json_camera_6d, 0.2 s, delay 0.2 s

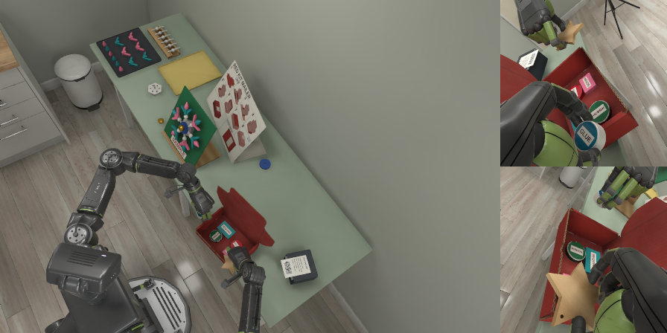R -66 392 1458, -9 47 88, -45 -81 38, 27, tips 16 18 107, 17 76 107, 6 45 65, -10 42 58, -22 41 53. L -210 198 1530, -9 47 88, -66 -69 30, 33, tips 15 -23 124, 24 -71 125, 7 -72 125, -10 -43 56, -22 -42 51. Base. Camera 2444, 10 -47 -88
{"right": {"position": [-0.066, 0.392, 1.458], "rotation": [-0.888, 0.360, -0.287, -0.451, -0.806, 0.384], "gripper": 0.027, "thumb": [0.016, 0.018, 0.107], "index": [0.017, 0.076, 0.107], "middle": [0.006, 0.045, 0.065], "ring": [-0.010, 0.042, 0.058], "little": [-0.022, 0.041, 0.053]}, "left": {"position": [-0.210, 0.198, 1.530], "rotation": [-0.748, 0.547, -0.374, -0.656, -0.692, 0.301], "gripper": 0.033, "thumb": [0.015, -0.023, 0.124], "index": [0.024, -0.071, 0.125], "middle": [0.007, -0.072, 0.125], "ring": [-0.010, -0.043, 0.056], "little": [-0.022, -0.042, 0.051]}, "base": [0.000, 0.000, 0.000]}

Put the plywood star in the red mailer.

{"right": {"position": [-0.062, 0.396, 1.458], "rotation": [-0.888, 0.357, -0.289, -0.449, -0.808, 0.381], "gripper": 0.012, "thumb": [0.016, 0.021, 0.106], "index": [0.017, 0.071, 0.107], "middle": [0.006, 0.045, 0.064], "ring": [-0.011, 0.042, 0.057], "little": [-0.022, 0.041, 0.052]}, "left": {"position": [-0.206, 0.201, 1.529], "rotation": [-0.749, 0.547, -0.375, -0.656, -0.694, 0.298], "gripper": 0.018, "thumb": [0.015, -0.035, 0.122], "index": [0.023, -0.066, 0.125], "middle": [0.007, -0.065, 0.123], "ring": [-0.011, -0.043, 0.056], "little": [-0.021, -0.042, 0.051]}, "base": [0.000, -0.001, -0.001]}
